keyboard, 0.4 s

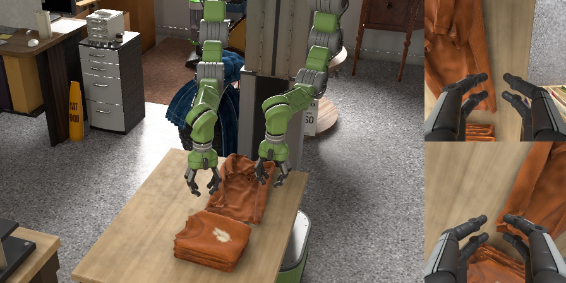R -20 955 1337, 2 100 -2, 98 -2 21, 27, tips 18 -21 147, 18 21 147, -18 21 147, -18 -21 147. L 200 938 1366, 0 100 0, 93 0 -38, 26, tips 19 21 147, 18 -21 147, -18 -21 147, -18 21 146. Base. Camera 1024, 0 50 86, 100 -1 0

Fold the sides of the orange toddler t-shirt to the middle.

R> a27 r1 w3 k1 q17 l1 L> a14 f8 s39 q4
